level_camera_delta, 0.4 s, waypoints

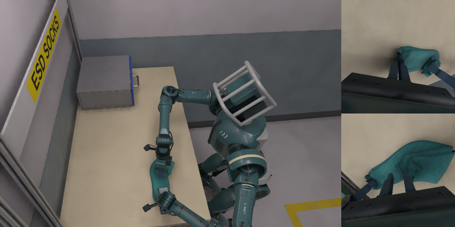R -9 1125 684, -4 98 -20, 21 20 96, 26. L 0 1155 562, -9 88 46, -16 -47 87, 5. Base. Camera 1993, 2 71 70, 100 -3 0

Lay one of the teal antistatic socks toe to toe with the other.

R496440528493503503500 L500500500500500500496 B500500500
